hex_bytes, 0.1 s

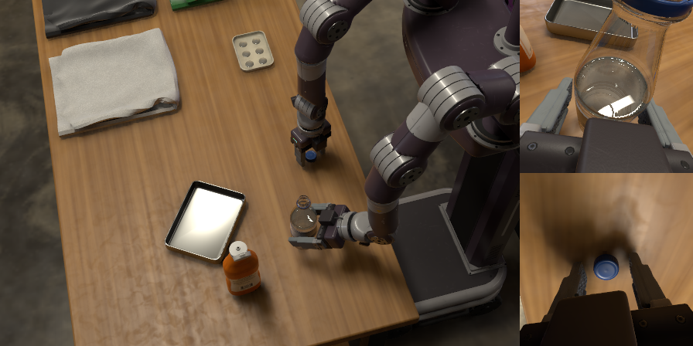R 51 1652 1096, 0 100 0, -83 0 -56, 55. L 19 1599 854, -81 50 31, 35 0 94, 82. Camera 1668, -4 85 53, 100 5 0

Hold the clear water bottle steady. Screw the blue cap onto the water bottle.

8008008008008008006A380080080080080080020B
